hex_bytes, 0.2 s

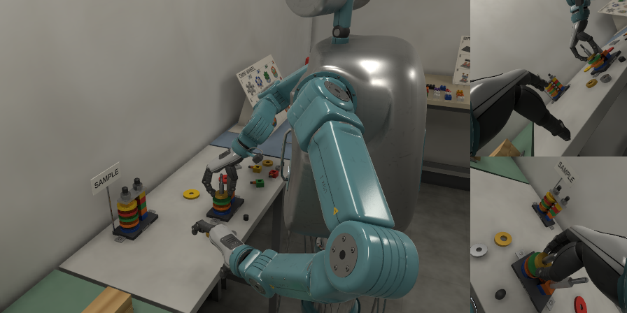R -43 631 1062, -1 100 -1, -100 -1 4, 34, tips 15 20 125, 21 69 125, 5 69 125. L -57 628 782, -41 77 49, 49 64 -59, 96, tips 15 12 123, 21 -106 124, 4 -106 125. Base. Camera 710, 0 44 90, 100 0 0

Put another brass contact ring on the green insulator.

801806814800800800CE0800800800800800800800800800800800800800800800000800800800800800800800800800800800800
